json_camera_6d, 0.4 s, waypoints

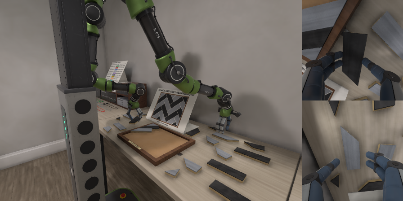R 455 179 890, 0 98 21, -80 13 -58, 60, tips 0 -39 145, 12 39 146, -12 39 146. L -121 141 1087, 10 97 21, -94 2 34, 43, tips 0 30 145, 12 -30 147, -12 -30 147. Base. Camera 1235, -1 -98 -21
{"right": {"position": [0.455, 0.179, 0.890], "rotation": [0.596, 0.170, -0.785, -0.803, 0.128, -0.582], "gripper": 0.060, "thumb": [0.000, -0.039, 0.145], "index": [0.012, 0.039, 0.146], "middle": [-0.012, 0.039, 0.146]}, "left": {"position": [-0.121, 0.141, 1.087], "rotation": [-0.329, 0.235, -0.915, -0.939, 0.023, 0.343], "gripper": 0.043, "thumb": [0.000, 0.030, 0.145], "index": [0.012, -0.030, 0.147], "middle": [-0.012, -0.030, 0.147]}, "base": [0.000, 0.000, 0.000]}

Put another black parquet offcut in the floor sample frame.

{"right": {"position": [0.455, 0.179, 0.890], "rotation": [0.596, 0.170, -0.785, -0.803, 0.128, -0.582], "gripper": 0.060, "thumb": [0.000, -0.038, 0.145], "index": [0.012, 0.039, 0.146], "middle": [-0.012, 0.038, 0.146]}, "left": {"position": [-0.119, 0.151, 1.043], "rotation": [0.183, 0.202, -0.962, -0.967, 0.211, -0.139], "gripper": 0.028, "thumb": [0.000, 0.021, 0.143], "index": [0.012, -0.022, 0.145], "middle": [-0.012, -0.024, 0.145]}, "base": [0.000, 0.000, 0.000]}
